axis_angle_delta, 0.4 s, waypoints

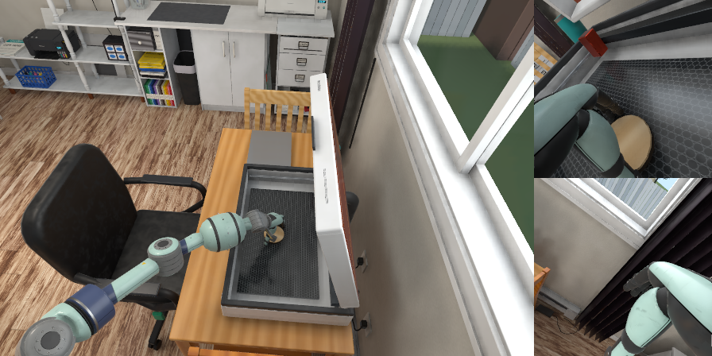R 453 10 625, 0 0 -100, 100 0 0, 96, tips 15 -12 123, 21 106 124, 4 106 125, -13 107 122. L 550 780 48, 1 1 -100, -56 -83 -1, 96, tips 15 10 123, 21 -101 125, 4 -105 125, -12 -101 122. Camera 540 50 1173, -3 68 -74, 100 7 3

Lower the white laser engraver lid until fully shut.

right position: 0.0 0.0 0.0; rotation: -0.15 -0.99 -0.08 0.1
left position: -0.3 -0.1 7.8; rotation: -0.73 -0.46 0.50 0.1; thumb: 0.0 0.2 -0.1; index: 0.0 -0.4 -0.1; middle: 0.0 -0.2 0.0; ring: 0.0 -0.5 0.0
